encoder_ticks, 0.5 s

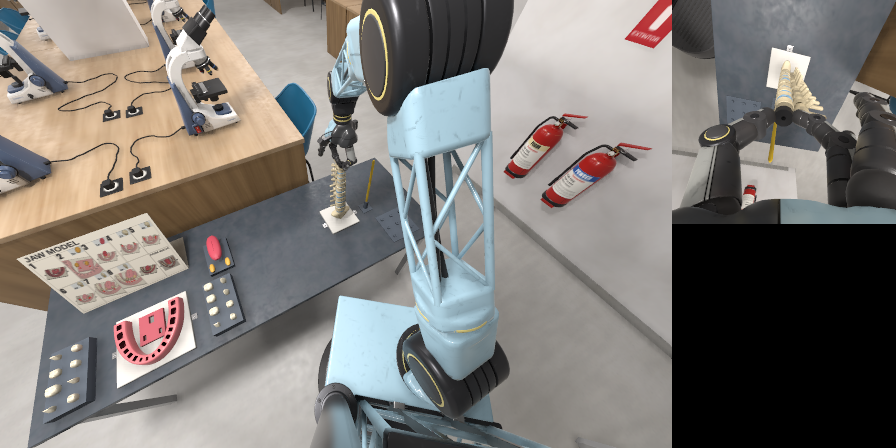R joints -37 32 -15 95 9 55 -29, 681 303 395, -1 -1 -100, 68 73 -1, 20, tips 0 -23 175, 30 99 175, 0 20 177, -30 98 175. Torso joints 580. Camera 9 215 998, 54 9 -84, 16 -99 0
1627,2409,1877,3126,2153,2678,1724,20,0,-23,175,30,99,175,0,20,177,-30,98,175,580

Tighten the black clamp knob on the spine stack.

1524,2430,1724,3128,2263,2693,2252,6,0,5,162,30,96,176,0,-22,153,-30,94,176,580
